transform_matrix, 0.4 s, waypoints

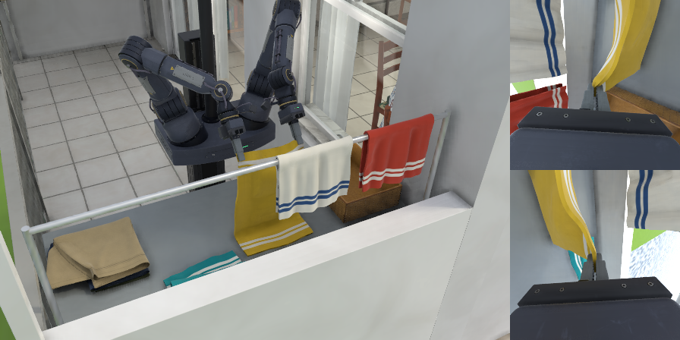R 530 -106 1139, 64 0 -76, 76 1 64, 4. L 528 112 1139, 65 0 -76, -76 -1 -65, 4. Base. Camera 1813 -652 2143, -72 34 -60, 42 91 0
right matrix: -0.004 0.765 0.645 0.530 1.000 0.006 -0.001 -0.106 -0.005 0.645 -0.765 1.139; gripper: 0.004
left matrix: 0.008 -0.762 0.648 0.528 -1.000 -0.012 -0.001 0.112 0.008 -0.648 -0.762 1.139; gripper: 0.004
base: 0.000 0.000 0.000

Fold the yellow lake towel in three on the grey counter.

right matrix: -0.004 0.769 0.639 0.498 1.000 0.008 -0.002 -0.107 -0.007 0.639 -0.769 1.109; gripper: 0.005
left matrix: 0.006 -0.768 0.640 0.495 -1.000 -0.010 -0.002 0.111 0.008 -0.640 -0.768 1.110; gripper: 0.000
base: 0.001 0.000 0.000
